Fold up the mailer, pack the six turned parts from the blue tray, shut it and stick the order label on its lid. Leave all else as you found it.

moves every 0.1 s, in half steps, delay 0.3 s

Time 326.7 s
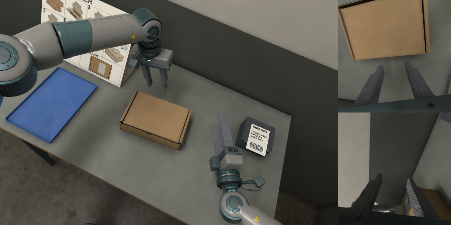C560 R573654327510513599498599487056e620615201 L515665368522598498407521531048e433590316

R597538434487542503500
R579532440489536501500
R563524448491530502500e500496492
R548518458494522500500
R532510471496516501500
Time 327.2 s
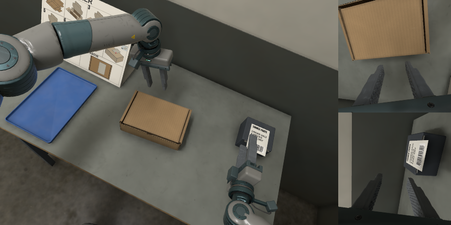C560 R598664314542524588488597479056e620615195 L515665368522598498407521531048e433590316

R517506482
hold
R501498496498502500500
R499498498
hold
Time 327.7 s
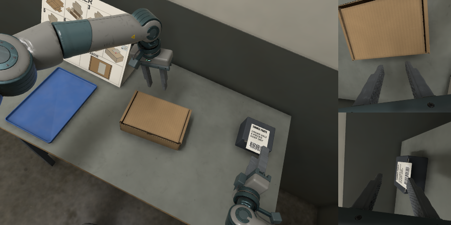C560 R606667308552527581485596477056e620614193 L515665368522598498407521531048e433590316

hold
R498504500502496499496
R498512500507494496488
R500522500510490494500
R500528500512486493493
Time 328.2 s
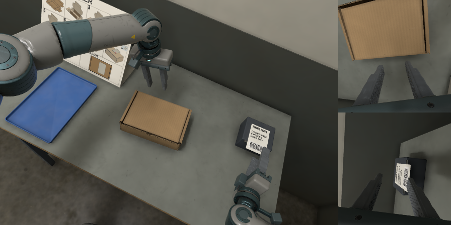C560 R607668308552528581485596477052e620614193 L515665368522598498407521531048e433590316

R500530502515482491500
R499532504515482489493
R500534506515482491500
R501534511514484493496
R504528517512486493500
